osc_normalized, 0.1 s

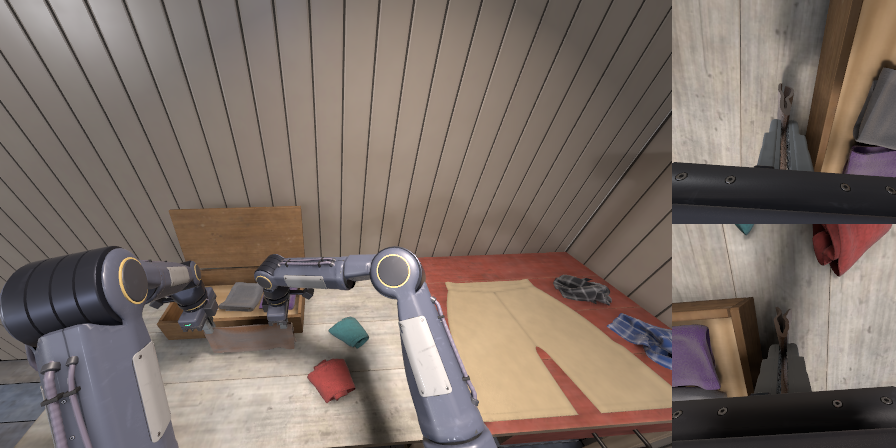R 476 124 155, 0 0 -100, -100 1 0, 6. L 477 347 154, 1 0 -100, 100 -1 1, 6. Base. Camera 62 -5 796, 83 -6 -56, -8 -100 0

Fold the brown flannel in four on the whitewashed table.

[0.000, 0.003, -0.021, 0.000, 0.000, 0.000, 0.87, -0.004, 0.000, -0.019, 0.000, 0.000, 0.000, 0.87, 0.000, 0.000, 0.000]
